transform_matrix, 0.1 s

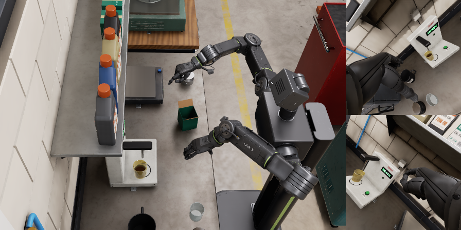R 484 -280 368, 37 23 -90, 87 26 42, 0, tips 28 66 79, 24 92 102, 5 34 54, -8 32 49, -19 32 46. L 425 156 445, 0 0 -100, -100 0 0, 81, tips 13 10 103, 18 -89 104, 3 -89 105, -11 -90 102, -24 -88 86. Camera 619 974 1753, -6 -61 -79, -100 4 5
right matrix: -0.336 0.867 0.368 0.484 0.936 0.264 0.233 -0.280 0.105 0.423 -0.900 0.368; gripper: 0.000; thumb: 0.028 0.066 0.079; index: 0.024 0.092 0.102; middle: 0.005 0.034 0.054; ring: -0.008 0.032 0.049; little: -0.019 0.032 0.046
left matrix: 0.001 -1.000 -0.002 0.425 -1.000 -0.001 0.000 0.156 0.000 0.002 -1.000 0.445; gripper: 0.081; thumb: 0.013 0.010 0.103; index: 0.018 -0.089 0.104; middle: 0.003 -0.089 0.105; ring: -0.011 -0.090 0.102; little: -0.024 -0.088 0.086

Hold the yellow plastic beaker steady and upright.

right matrix: -0.503 0.749 0.431 0.496 0.864 0.413 0.289 -0.217 0.038 0.517 -0.855 0.348; index: 0.024 0.093 0.102; ring: -0.008 0.032 0.050; little: -0.018 0.032 0.046
left matrix: 0.001 -1.000 -0.001 0.425 -1.000 -0.001 -0.001 0.156 0.001 0.001 -1.000 0.445
